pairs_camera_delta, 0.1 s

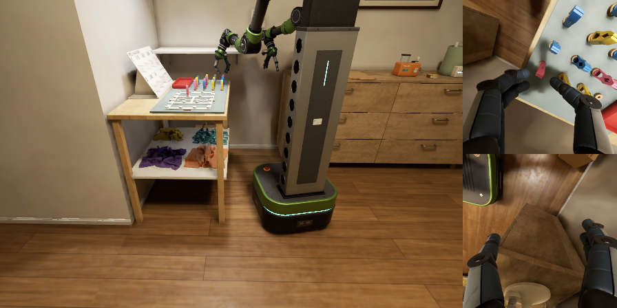R 306 -659 1880, 6 86 51, -50 -41 76, 126, tips 0 -75 146, 12 74 147, -12 74 147. L -63 -603 1790, 10 86 51, -92 27 -28, 31, tips 0 25 146, 12 -24 146, -12 -23 147. Base. Camera 1188, 0 -88 -48

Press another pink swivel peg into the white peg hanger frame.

R: position x=+0 y=+0 z=+0 | L: position x=+0 y=+0 z=+0 rotation rx=+0.1 ry=+0.0 rz=+0.1 thumb thumb_x=+0 thumb_y=+0 thumb_z=+0 index index_x=+0 index_y=+0 index_z=+0 middle middle_x=+0 middle_y=+0 middle_z=+0 | base forward=+0 left=+0 turn_left=+0.0
